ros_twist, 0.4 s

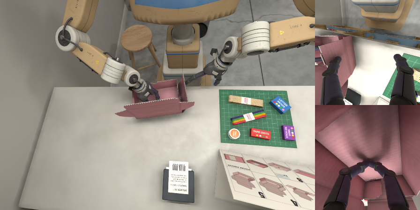R 380 -119 818, 11 33 -94, -95 30 0, 0, tips 0 -3 144, 0 6 145. L 306 94 887, 7 -37 -93, -17 91 -38, 126, tips 0 74 146, 0 -75 146. Base. Camera 659 20 1573, -33 -16 -93, -8 99 -15

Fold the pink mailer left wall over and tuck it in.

right_twist: {linear: {x: 0.000, y: 0.000, z: 0.000}, angular: {x: 0.00, y: 0.00, z: 0.00}}
right_gripper: {position: 0.000}
right_thumb: {thumb_x: 0.000, thumb_y: 0.000, thumb_z: 0.000}
right_index: {index_x: 0.000, index_y: 0.000, index_z: 0.000}
left_twist: {linear: {x: 0.005, y: -0.033, z: 0.011}, angular: {x: -0.01, y: -0.01, z: 0.00}}
left_gripper: {position: 0.107}
left_thumb: {thumb_x: 0.000, thumb_y: -0.034, thumb_z: 0.000}
left_index: {index_x: 0.000, index_y: 0.036, index_z: 0.003}
cmd_vel: {linear: {x: 0.000, y: 0.000}, angular: {z: 0.000}}
